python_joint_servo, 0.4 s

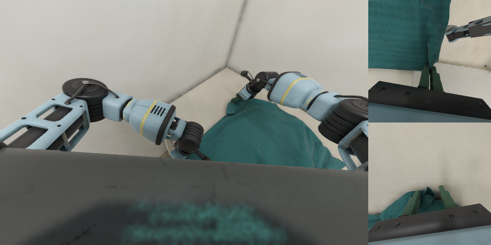R joints 92 31 -94 51 -84 47 -36, 681 -270 828, 34 26 -90, 76 -64 10, 47. L joints 94 11 -109 111 75 -84 -30, 293 29 822, -8 17 -98, -71 68 17, 5. Torso joints 467. Base. Camera 143 4 1371, 53 4 -85, 7 -100 0
right.servo_j([1.599, 0.545, -1.637, 0.887, -1.462, 0.819, -0.625])
right.gripper.move(0.047)
left.servo_j([1.639, 0.188, -1.900, 1.936, 1.310, -1.467, -0.521])
left.gripper.move(0.005)
torso.move(0.467)
base.move(0.000, 0.000, 0.000)

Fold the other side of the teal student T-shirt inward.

right.servo_j([1.590, 0.538, -1.636, 0.875, -1.463, 0.810, -0.631])
left.servo_j([1.639, 0.189, -1.900, 1.935, 1.310, -1.467, -0.522])
left.gripper.move(0.007)
